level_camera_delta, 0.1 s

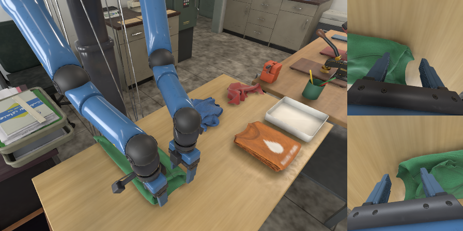R -54 597 307, 9 100 3, -66 3 75, 66. L 32 598 383, -3 100 -9, 67 -4 -74, 66. Base. Camera 650, 0 66 75, 100 0 0

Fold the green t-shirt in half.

R503517500502499504500 L501517499504501503500 B500500500
